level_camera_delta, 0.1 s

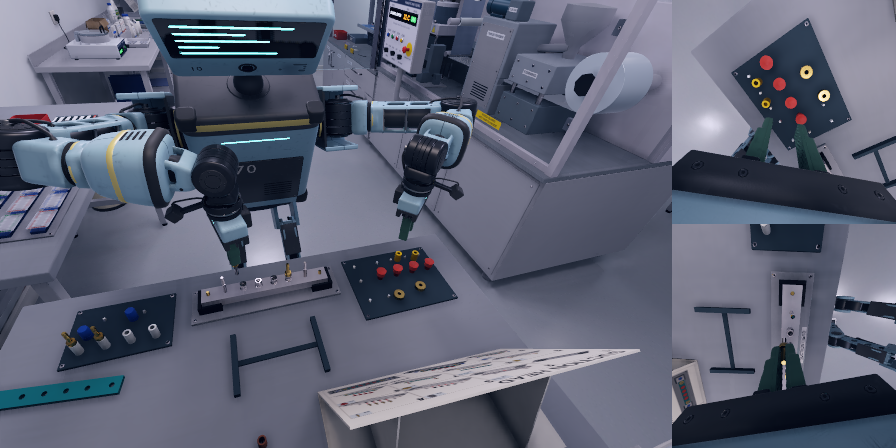R -189 494 479, 0 100 0, -53 0 85, 7. L 203 505 604, 0 100 0, -46 0 -89, 32. Base. Camera 657, 4 63 77, 100 -6 0

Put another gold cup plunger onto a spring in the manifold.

R543512523500500499493 L500500500500500500500
